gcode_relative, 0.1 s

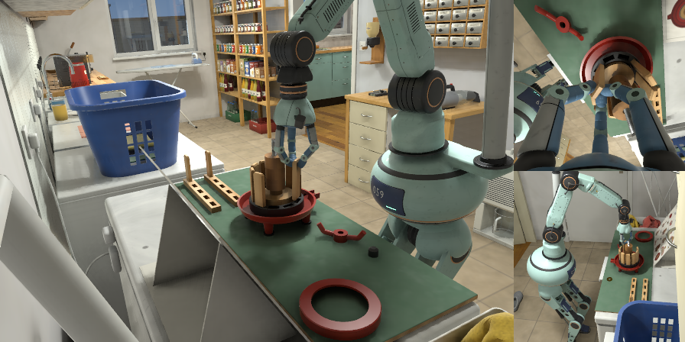R 416 101 172, 0 0 -100, 66 -75 0, 4, tips 0 -13 146, 6 6 143, -5 7 143. Base. Camera 809 881 473, -33 -88 -34, -93 37 -6

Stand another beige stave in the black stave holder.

G91 G1 X-0.7 Y-0.6 Z-1.2 A0.3 B0.4 C0.0 S14.7
